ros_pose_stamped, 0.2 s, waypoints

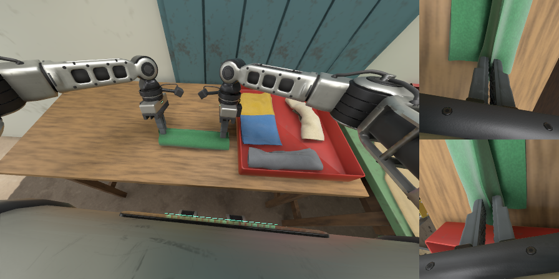R 405 -18 850, -37 4 -93, 93 4 -36, 11. L 399 204 850, -36 -10 -93, -93 -1 36, 4. Base. Head 5 58. Camera 109 6 1272, 53 5 -85, 9 -100 0
right_pose: {position: {x: 0.4046, y: -0.0176, z: 0.8496}, orientation: {x: -0.684, y: -0.705, z: 0.114, w: 0.150}}
right_gripper: {position: 0.0105}
left_pose: {position: {x: 0.3988, y: 0.2039, z: 0.8503}, orientation: {x: 0.704, y: -0.685, z: -0.094, w: 0.164}}
left_gripper: {position: 0.0044}
base: {forward: 0.0000, left: 0.0000, turn_left: 0.000}
head: {pan: 0.088, tilt: 1.011}

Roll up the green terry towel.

right_pose: {position: {x: 0.4192, y: -0.0184, z: 0.8439}, orientation: {x: -0.672, y: -0.695, z: 0.163, w: 0.197}}
right_gripper: {position: 0.0074}
left_pose: {position: {x: 0.4133, y: 0.2059, z: 0.8455}, orientation: {x: 0.692, y: -0.673, z: -0.149, w: 0.212}}
base: {forward: -0.0001, left: 0.0000, turn_left: 0.000}
